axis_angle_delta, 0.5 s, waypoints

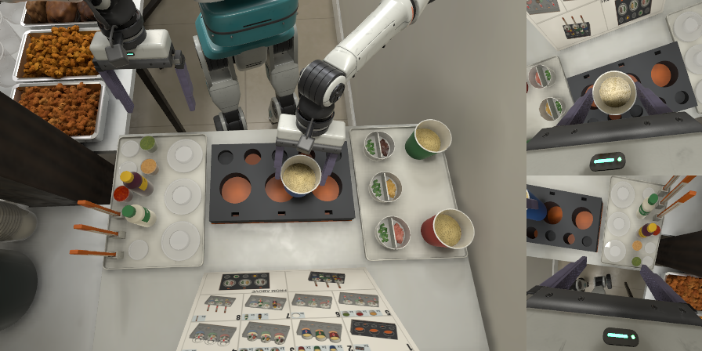R 365 -291 238, 20 -6 -98, -27 -96 0, 128. L 590 -31 141, 30 -15 -94, -44 -90 0, 95. Camera 762 -165 807, -29 7 -96, 30 95 -2

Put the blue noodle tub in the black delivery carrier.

right position: 0.0 0.0 0.0; rotation: 1.00 -0.01 -0.01 0.1
left position: -4.3 -16.0 0.0; rotation: -0.02 0.00 -1.00 19.7; gripper: 9.3
